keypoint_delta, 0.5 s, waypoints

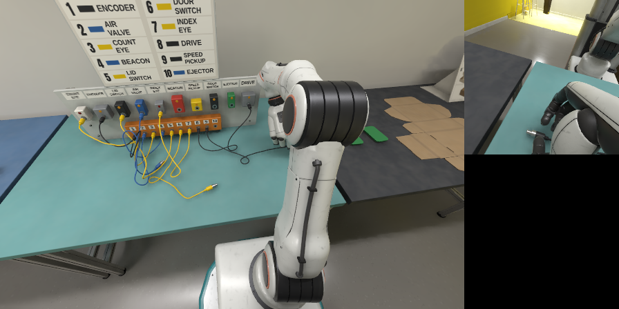R 264 528 540, 35 92 19, 10 17 -98, 12, tips 24 42 155, 25 90 156, 9 62 105, -14 57 94, -30 55 85. Base. Head -8 49. Camera 1410, 0 75 66, 100 0 0

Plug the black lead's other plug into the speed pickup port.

R496533496500500503502500494t500500500i500500500m500500500r500500499l500500500 B500500500 E501500
